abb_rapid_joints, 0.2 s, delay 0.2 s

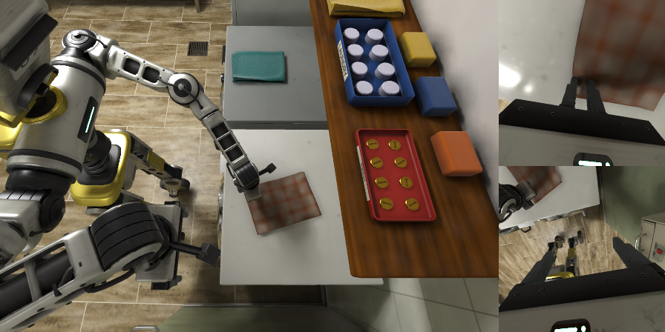R joints -12 133 29 107 134 -88 32, 363 -291 1219, 0 0 -100, 0 -100 0, 110. L joints 83 -16 -119 41 -80 66 -106, 520 -80 868, 11 3 -99, 28 -96 0, 18. Torso joints 468. Camera 498 -315 1701, 1 37 -93, 100 0 1
T_ROB_R: MoveAbsJ [-11.9,133.4,28.9,106.9,133.7,-87.7,32.0], vmax, fine, tool0;
T_ROB_R: g_MoveTo 110.0;
T_ROB_L: MoveAbsJ [83.3,-16.2,-118.9,40.8,-80.3,65.7,-105.5], vmax, fine, tool0;
T_ROB_L: g_MoveTo 18.1;
Set_torso [467.8];

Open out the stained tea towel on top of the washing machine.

T_ROB_L: MoveAbsJ [83.3,-16.1,-119.0,41.5,-80.4,65.6,-104.9], vmax, fine, tool0;
T_ROB_L: g_MoveTo 3.7;
